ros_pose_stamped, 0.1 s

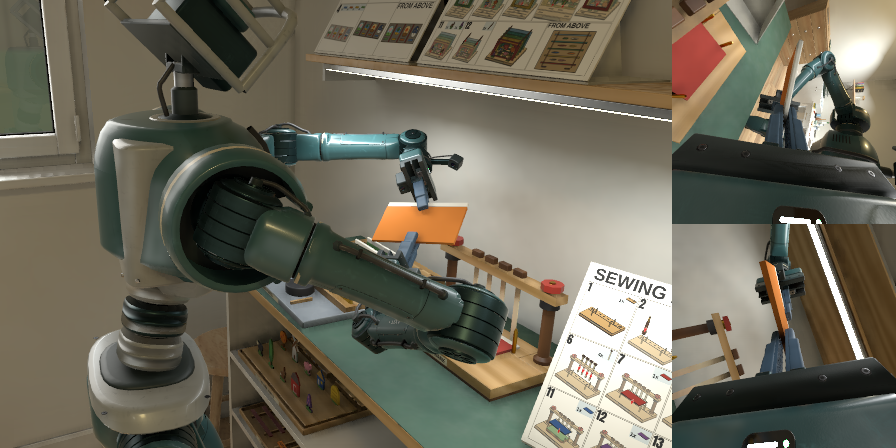R 448 41 229, 64 57 52, -51 -20 84, 5. L 500 96 275, -33 -85 -41, -51 -20 83, 5. Base. Camera -128 -950 615, 37 88 -30, 92 -38 2
right_pose: {position: {x: 0.4476, y: 0.0409, z: 0.2294}, orientation: {x: 0.155, y: 0.464, z: 0.758, w: 0.432}}
right_gripper: {position: 0.0050}
left_pose: {position: {x: 0.5002, y: 0.0963, z: 0.2753}, orientation: {x: 0.776, y: -0.322, z: 0.013, w: 0.542}}
left_gripper: {position: 0.0052}
base: {forward: 0.0000, left: 0.0000, turn_left: 0.000}

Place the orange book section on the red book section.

right_pose: {position: {x: 0.4473, y: 0.0411, z: 0.2293}, orientation: {x: 0.155, y: 0.465, z: 0.757, w: 0.432}}
right_gripper: {position: 0.0000}
left_pose: {position: {x: 0.5004, y: 0.0964, z: 0.2752}, orientation: {x: 0.779, y: -0.324, z: 0.013, w: 0.537}}
left_gripper: {position: 0.0192}
base: {forward: 0.0000, left: 0.0001, turn_left: 0.000}
